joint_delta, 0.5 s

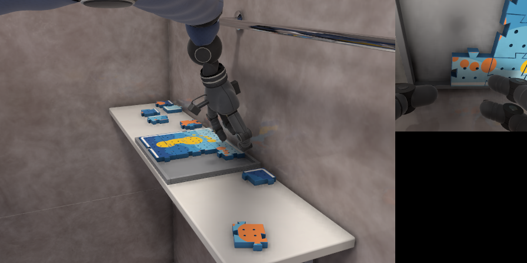R joints 99 48 -104 108 -63 -13 57, 841 -238 53, 38 12 -92, -3 99 12, 55, tips 0 -39 162, 15 43 174, -15 34 163. Torso joints 578. Base. Camera 394 -1073 403, 36 87 -33, 92 -38 0

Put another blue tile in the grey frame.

R533606466476515655088498t500500499i500494490m500502500 T501 B500500501
